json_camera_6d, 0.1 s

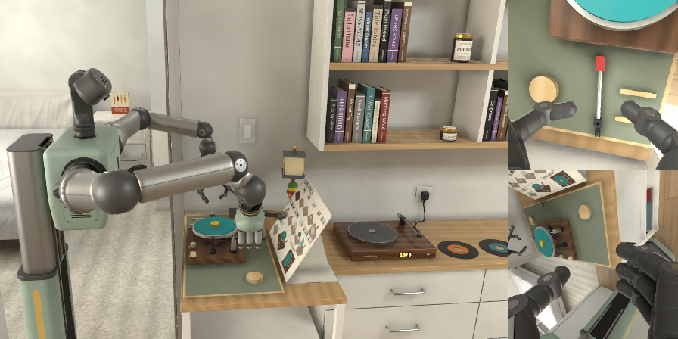R -14 180 1408, -2 55 83, 0 83 -55, 50, tips 0 -35 145, 23 33 147, 0 33 147, -23 33 146. L -171 134 2177, 14 98 11, -98 15 -14, 46, tips 0 39 137, 23 -102 130, 0 -24 130, -23 -103 129. Base. Camera 954, 2 -95 -32
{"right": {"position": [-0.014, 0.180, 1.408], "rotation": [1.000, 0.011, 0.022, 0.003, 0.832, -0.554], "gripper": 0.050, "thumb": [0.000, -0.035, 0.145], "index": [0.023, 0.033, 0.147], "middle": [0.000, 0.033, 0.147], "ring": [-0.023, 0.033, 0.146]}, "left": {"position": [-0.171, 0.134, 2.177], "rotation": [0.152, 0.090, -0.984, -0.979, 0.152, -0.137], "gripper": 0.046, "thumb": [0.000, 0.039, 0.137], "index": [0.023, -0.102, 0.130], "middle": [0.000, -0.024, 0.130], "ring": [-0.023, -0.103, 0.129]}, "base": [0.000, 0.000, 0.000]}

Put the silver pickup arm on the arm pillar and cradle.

{"right": {"position": [-0.014, 0.181, 1.409], "rotation": [1.000, 0.011, 0.022, 0.003, 0.833, -0.554], "gripper": 0.050, "thumb": [0.000, -0.035, 0.145], "index": [0.023, 0.033, 0.146], "middle": [0.000, 0.033, 0.147], "ring": [-0.023, 0.033, 0.146]}, "left": {"position": [-0.179, 0.166, 2.209], "rotation": [0.221, 0.075, -0.972, -0.965, 0.161, -0.207], "gripper": 0.031, "thumb": [0.000, 0.029, 0.128], "index": [0.023, -0.103, 0.129], "middle": [0.000, -0.019, 0.130], "ring": [-0.023, -0.102, 0.129]}, "base": [0.000, 0.000, 0.000]}
